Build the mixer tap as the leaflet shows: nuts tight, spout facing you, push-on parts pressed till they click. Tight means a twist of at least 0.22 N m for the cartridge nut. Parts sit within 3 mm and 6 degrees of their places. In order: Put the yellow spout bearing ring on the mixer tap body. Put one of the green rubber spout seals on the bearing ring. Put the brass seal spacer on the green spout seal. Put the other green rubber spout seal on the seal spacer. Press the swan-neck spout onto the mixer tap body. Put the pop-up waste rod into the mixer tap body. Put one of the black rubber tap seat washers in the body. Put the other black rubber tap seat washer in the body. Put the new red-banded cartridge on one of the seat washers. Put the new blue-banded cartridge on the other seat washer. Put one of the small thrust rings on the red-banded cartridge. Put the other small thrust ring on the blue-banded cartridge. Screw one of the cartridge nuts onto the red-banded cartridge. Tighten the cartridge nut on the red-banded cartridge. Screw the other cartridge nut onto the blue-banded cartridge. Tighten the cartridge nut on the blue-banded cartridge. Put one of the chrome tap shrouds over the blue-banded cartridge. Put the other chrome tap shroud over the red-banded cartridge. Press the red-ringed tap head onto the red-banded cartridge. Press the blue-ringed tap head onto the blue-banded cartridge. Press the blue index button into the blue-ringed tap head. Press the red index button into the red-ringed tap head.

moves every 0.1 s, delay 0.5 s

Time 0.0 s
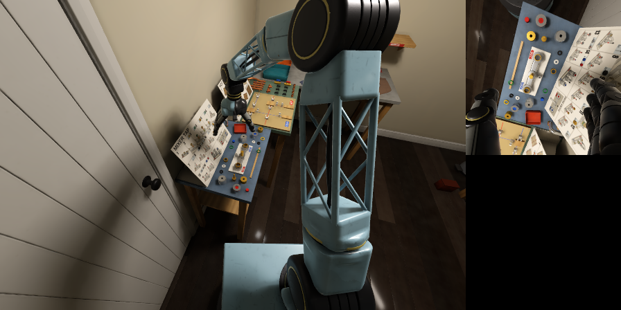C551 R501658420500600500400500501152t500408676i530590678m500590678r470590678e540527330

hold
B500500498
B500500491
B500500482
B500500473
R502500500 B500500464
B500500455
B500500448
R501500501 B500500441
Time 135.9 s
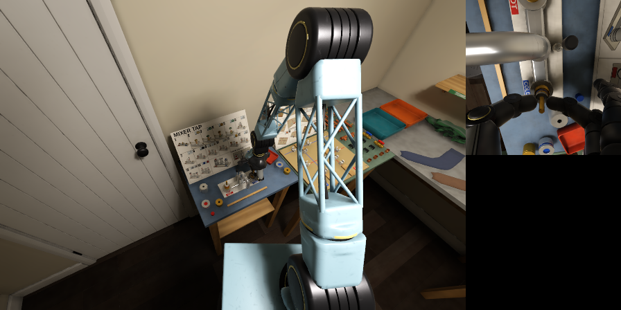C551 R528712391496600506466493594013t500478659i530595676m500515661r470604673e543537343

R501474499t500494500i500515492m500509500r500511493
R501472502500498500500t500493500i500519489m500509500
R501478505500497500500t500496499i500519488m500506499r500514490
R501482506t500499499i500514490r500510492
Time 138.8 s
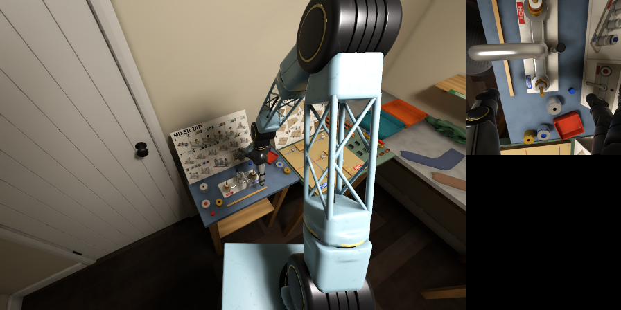C551 R526698390496600506456493590147t500413676i530625657m500583679r470623659e545528333

R477486482499463498500t500506500m500489500
R477488482499463499500t500507500m500489500
R476489481499463499500t500508499m500489500
R476490481499463499500t500508499m500489500
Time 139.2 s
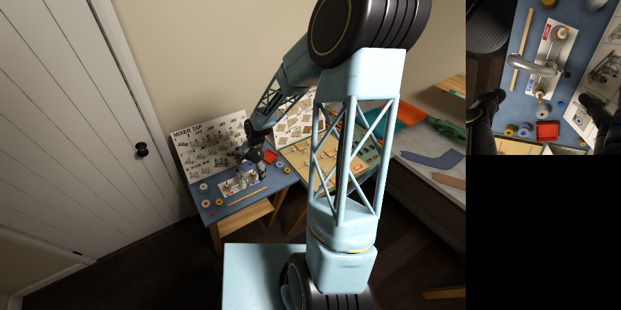C551 R518691383496600502422496563125t500423676i530625657m500572678r470625657e547524327

R476492481500463499500t500508500m500489500
R477497482500463499500t500509500m500489500
R478503482500463500500t500509500m500489500
R479509482500463500500t500510500m500488500
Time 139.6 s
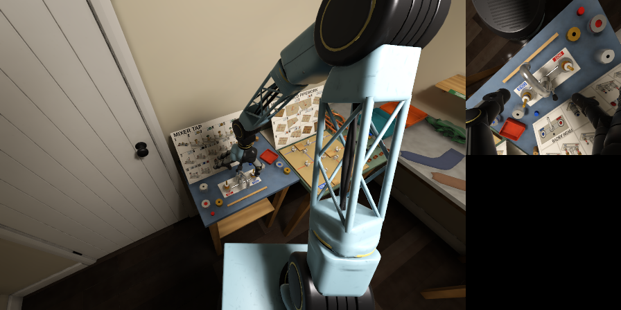C551 R508686375498600500401498513104t500431676i530625657m500558678r470625657e548521323

R481513483500463500500t500510500m500495500
R482517483500463500500t500509500m500495500
R483520483499463501500t500510500m500496500
R482524482500463501500t500510500
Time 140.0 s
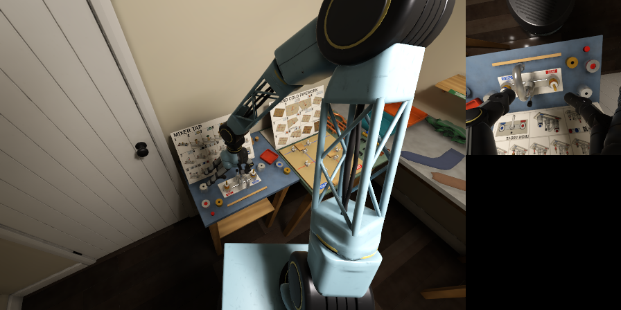C551 R499684368500600500408500460081t500440676i530625657m500545678r470625657e548521322

R483528482500463501500t500511500
R484531482500464500500t500504499i500498502m500491498r500499501
R486532484500466500500t500501500i500500501m500499500r500500499
R490530488500473501500t500502500
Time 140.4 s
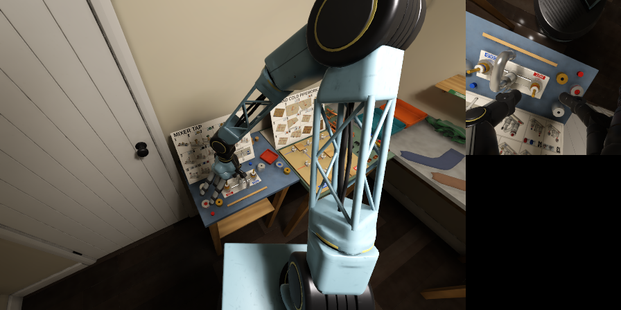C551 R491691360501600499443500418063t500451676i530625657m500537678r470625657e546525329

R493525493500483501500t500504500m500504501
R496517498500492501500r500505496
R498508500501497500500i500501499r500505496
hold
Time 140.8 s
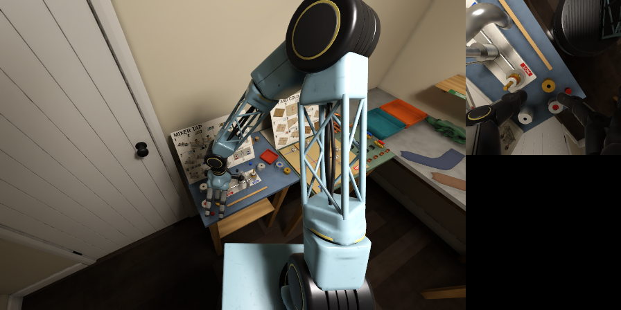C551 R484705353501600500497500400050t500459676i530625657m500532678r470623659e539534339

Ri500502498r500502498
R501499500
hold
hold
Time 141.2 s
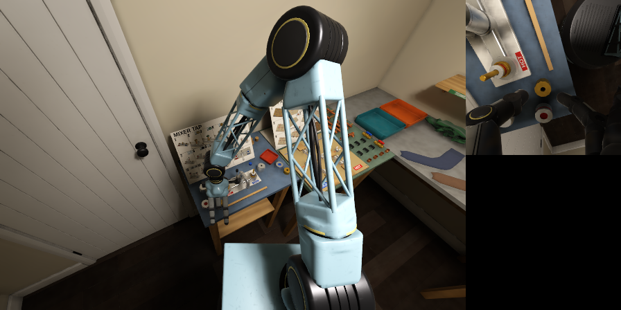C551 R482711352500600500509500400049t500462676i530623658m500535678r470624658e534539344

hold
R501499500
hold
hold
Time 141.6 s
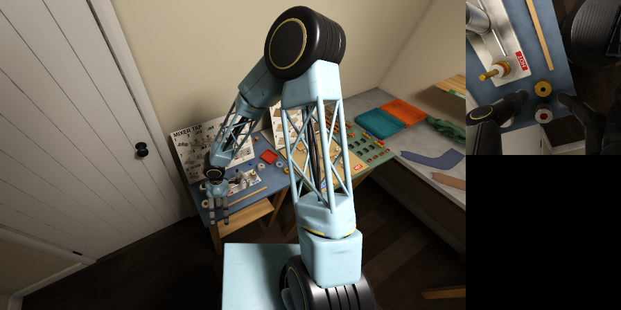C551 R483711352500600500509500400049t500462676i530623659m500535678r470625657e534538344

hold
R499510499
R499519498
R499522499
R500518500
R502513499
R501510499
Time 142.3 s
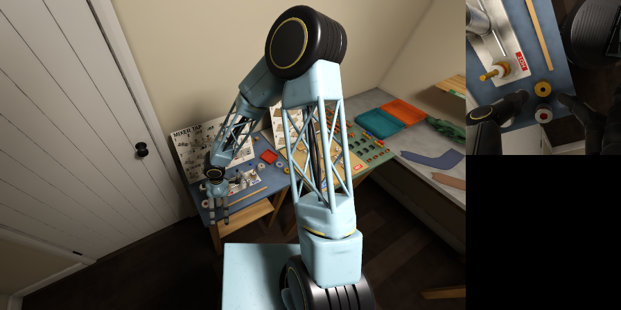C551 R483711352500600500509500400049t500462676i530623659m500535678r470625657e533539344

hold
hold
hold
hold
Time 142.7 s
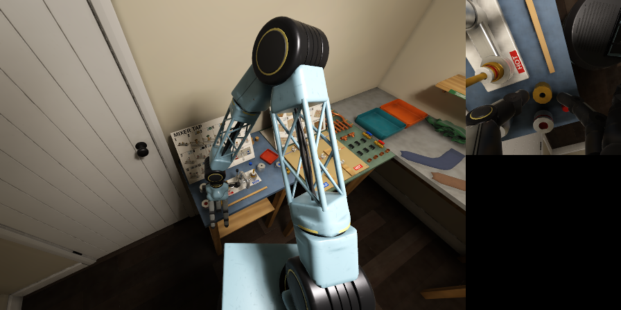C551 R482720351500600500509500400049t500462676i530623659m500535678r470625657e526544347

hold
hold
Rt500509500m500495502
Rm500493501
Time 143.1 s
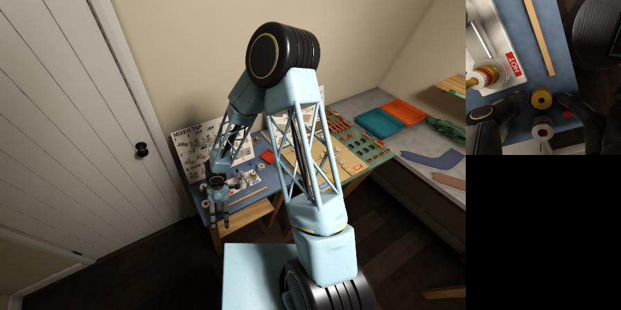C551 R483721351500600500509500400049t500462676i530623659m500535678r470625657e525544347

Rm500492500
Rt500504500m500490499
Rm500490499
Rt500503500m500490498
Rm500491498
Rt500505499
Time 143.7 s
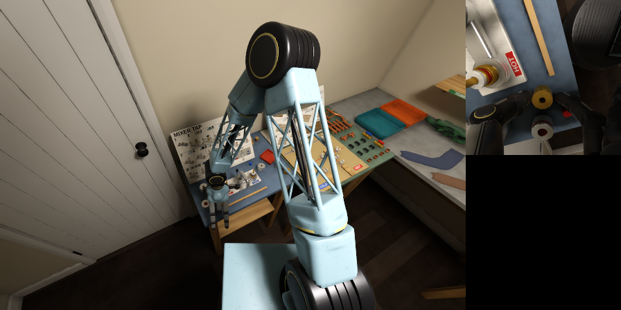C551 R483721351500600500509500400036t500470676i530623659m500529679r470625657e525544347

Rt500507498
Rt500508498
Rt500509497
hold
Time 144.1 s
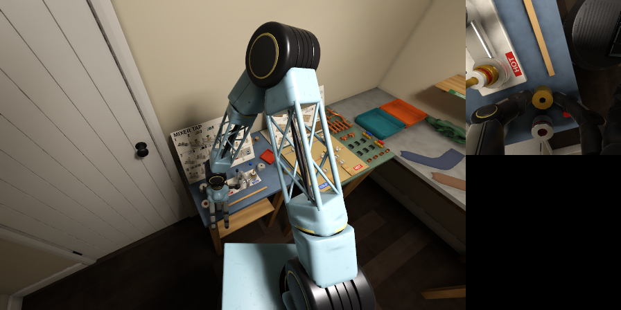C551 R483721351500600500509500400031t500470676i530623659m500525679r470625657e525544347

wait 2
R499501499
hold
Rt500499500i500502498
R500501500
Rt500500501
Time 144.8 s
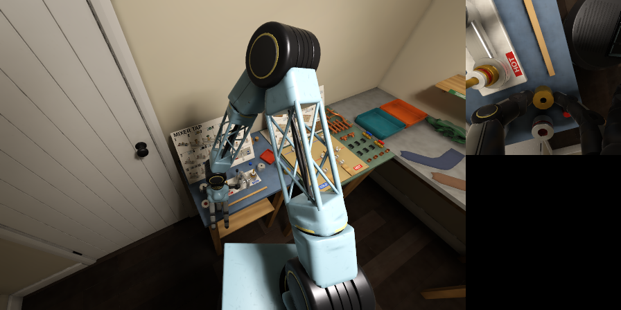C551 R483721351500600500509500400031t500472676i530623659m500526680r470625657e525544347

Rt500503500
R501492503500498500500t500505500
R502476507500494500500t500508499
R504464513500488500500
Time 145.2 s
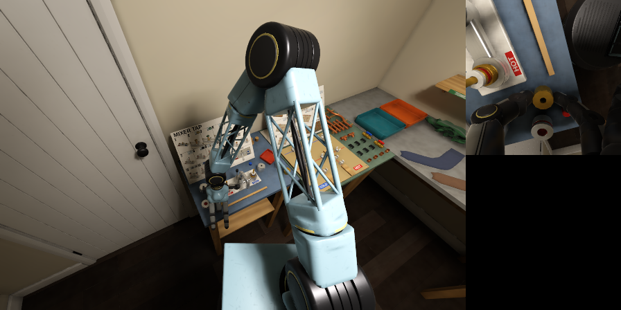C551 R483721351500600500509500400032t500469676i530622659m500525679r470625657e525545347

R508462518500483500500
R510465521500479500500
R511467524500477500500
R513471528500474500500
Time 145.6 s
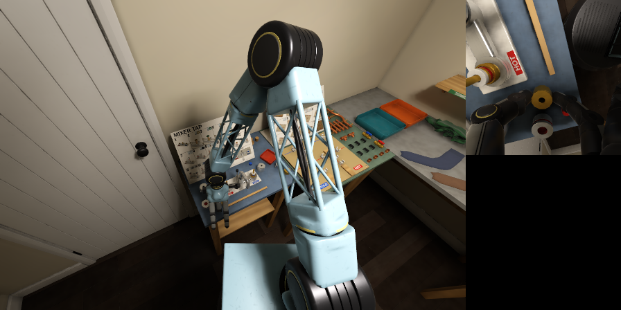C551 R483717352500600500513500401032t500469677i530622660m500524679r470625657e530542346

R515477531500471499500
R513491528501475500500
R510505519501482500500
R505514510500490500500
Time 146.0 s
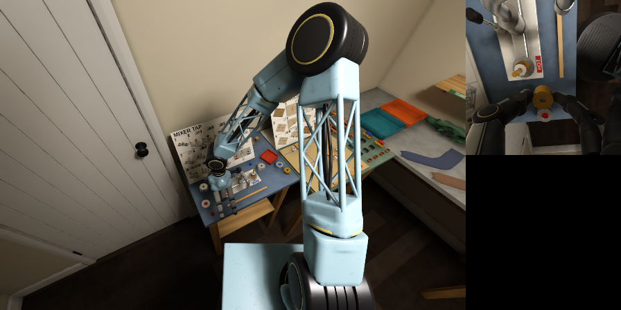C551 R486702360500600501540500408031t500471677i530622660m500525680r470625657e549537344

R502515504
R501509501
hold
hold
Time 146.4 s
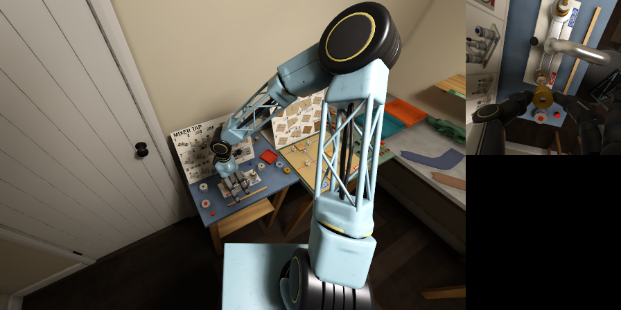C551 R492699372501600501571501429031t500471677i530622660m500525680r470625657e562540346

hold
R501502500498500502500
R501503500496500503500
R501504500
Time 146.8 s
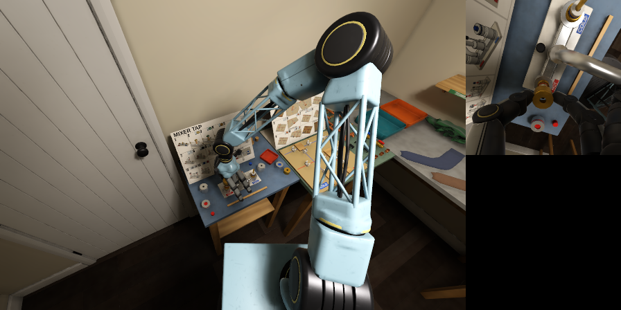C551 R492702372501600501571500430031t500471677i530622660m500525680r470625657e562543349

R500505500499500501500
R500506499
R501507500
hold
R500501499
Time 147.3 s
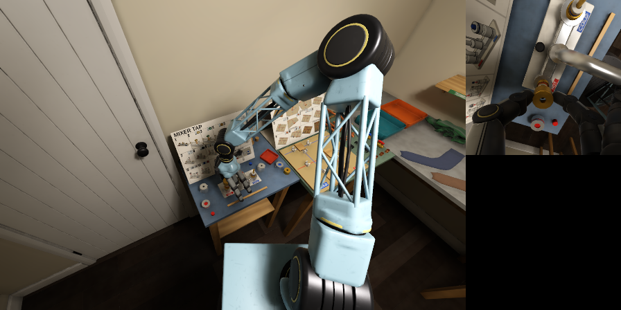C551 R492703372498600498571500430031t500471677i530622660m500525680r470625657e565546351

hold
hold
hold
hold
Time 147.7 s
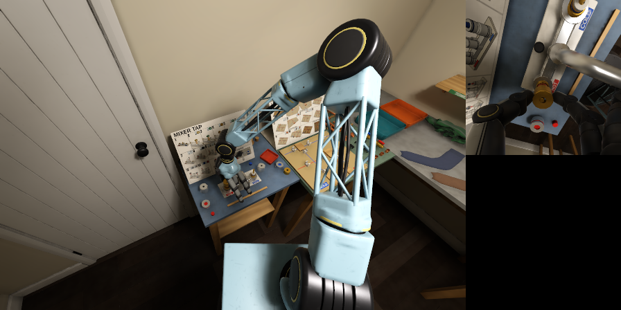C551 R492706372498600497571500430031t500471677i530622660m500525680r470625657e564547352

R500506500
R500512500
R501513500
R501509500
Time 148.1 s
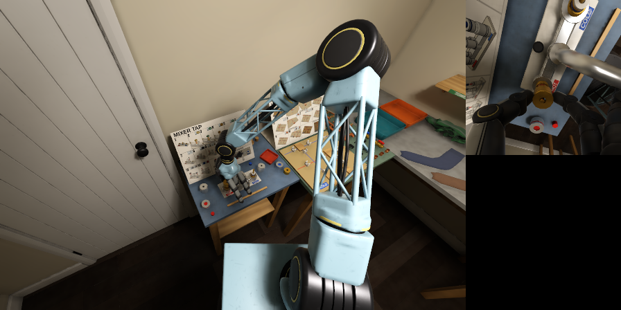C551 R493706372498600497571500430031t500471677i530622660m500525680r470625657e564547352

hold
R500502500t500501498i500501499
Rt500501497
hold
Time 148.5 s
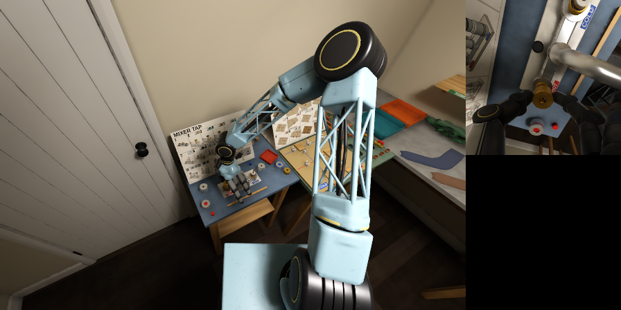C551 R493709372498600497571500430031t500471677i530622660m500525680r470625657e563549354

R501500500500501501500t500506496
R500500499500505501500t500509497i500502498
R500499499501510500500t500512498
R499499498502518498500t500504501i500501499
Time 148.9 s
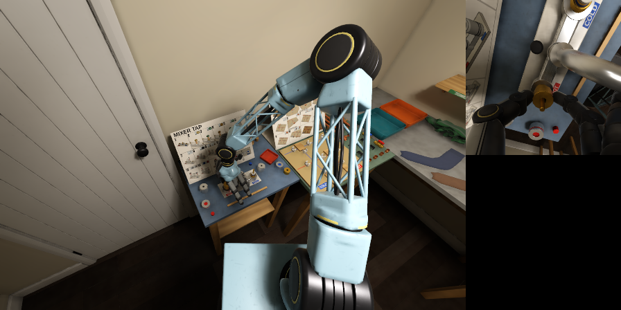C551 R493710372498600497571500430032t500468676i530622660m500524679r470625657e562550355

R499499498502526497500t500506502
R500500498502534498500t500508502
R500501499502540500500t500511500
R500500499504541500500t500513498
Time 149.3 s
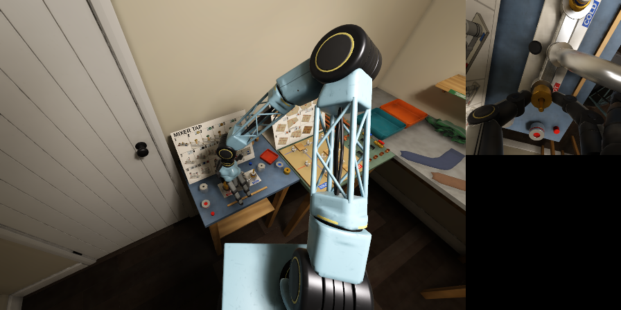C551 R493711371497600497568500426031t500469675i530621661m500523679r470625657e561549354

R500501498505539500500t500514495
R500501497506537500500
R500501498506535499500
R499500497505534497500e458492483
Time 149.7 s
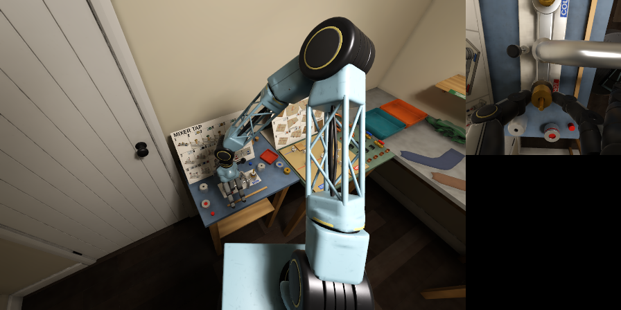C551 R492710371500600501533501406031t500469678i530619662m500524679r470625657e550543350

R499500497505534497500
R499500498505538496500
R498499498505547496500
R498500499503553496500
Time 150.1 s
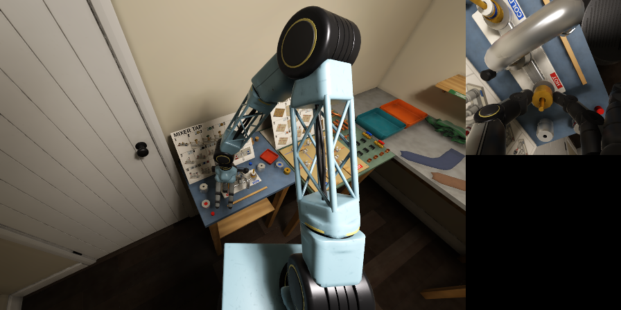C551 R492711371501600508478508403031t500471677i530619662m500525679r470625657e533537342

R499500500501556499500
R501500501499556503500
R502500501499556506500
R502499501501556508500
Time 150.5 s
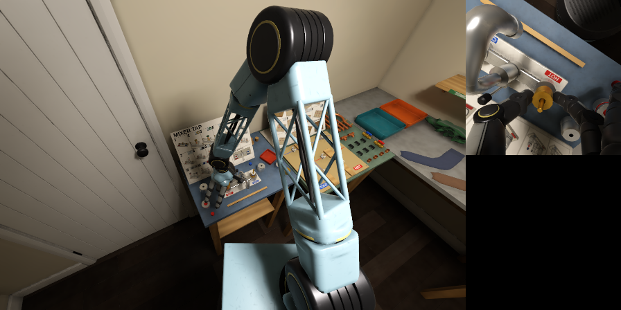C551 R492711371510599511432515428031t500471677i530619662m500526679r470625657e519536337

R501499500503556509500
R501499500504556508500
R501500500504555505500
R500500501503555502500
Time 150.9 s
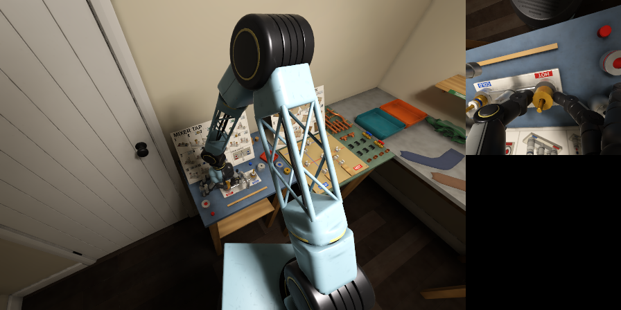C551 R492711372512599499401512509031t500473677i530619662m500527680r470625657e519538338

R500500502501555501500
R501500502500551500500
R501499502500542500500
R501499501501528500500
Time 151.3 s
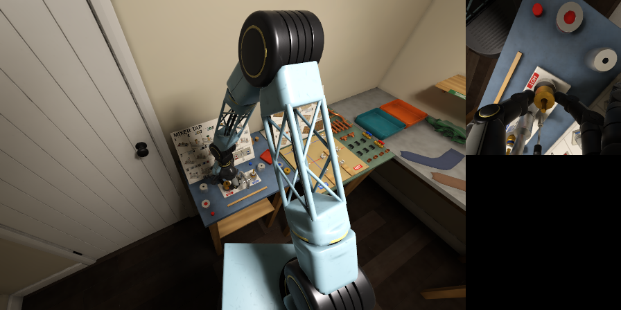C551 R492711372501600499431502573031t500474676i530619662m500528680r470625657e518536336

R501500501501513500500
hold
hold
R501500501500501500500t500497500i500502499m500491498
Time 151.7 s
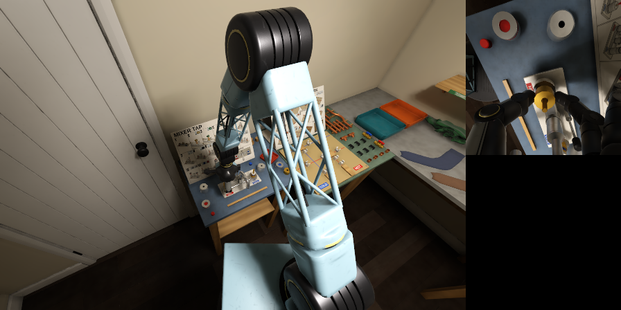C551 R492711372499600500507500600031t500474676i530619662m500528680r470625657e511535332

R501500501500502500500t500499500i500501499m500497499
R501500501t500501500i500499500m500501500
R501500500500497499500t500502500i500499501
R500500500500487499500t500501500m500502500
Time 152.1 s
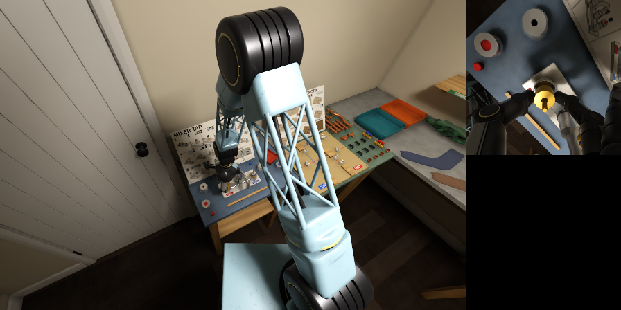C551 R492711372499600500519500598031t500474676i530619662m500528680r470625657e510535331

R500500501500474500500m500502500
R501500501500459500500t500498500m500503500
R501500500500449500500t500494499i500502499m500505499
R500500500499444500500t500491499i500504497m500506499
